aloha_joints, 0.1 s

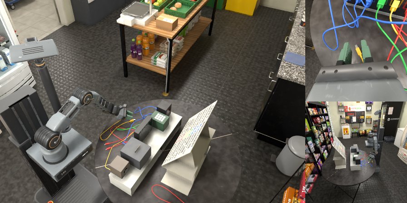R joints -94 65 86 -107 47 -31, 153 593 66, 66 55 -50, 64 -77 0, 28. Torso joints 520. Base. Camera 1055 -322 1535, -42 56 -72, 79 61 1
[-1.636, 1.143, 1.509, -1.866, 0.818, -0.547, 0.30, 0.520, 0.000, 0.000, 0.000]

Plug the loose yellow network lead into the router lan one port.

[-1.626, 1.144, 1.535, -1.961, 0.808, -0.494, 0.33, 0.520, 0.000, 0.000, 0.000]
